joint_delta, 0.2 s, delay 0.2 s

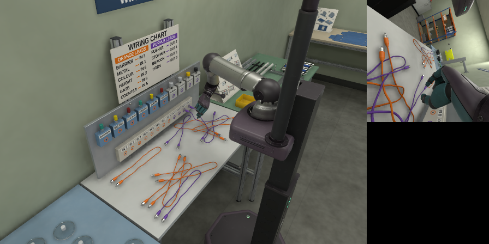R joints 17 87 -37 62 -107 -101 -24, 507 -156 117, 34 44 -83, -59 79 18, 11, tips 15 28 124, 15 66 126, 7 43 74, -10 40 66, -21 39 60. Torso joints 932. Base. Camera -253 1022 1055, 49 -66 -58, -80 -59 0

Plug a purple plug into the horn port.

R383500465576337518222499t500500500i500500500m500500500r500500500l500500499 B500500500
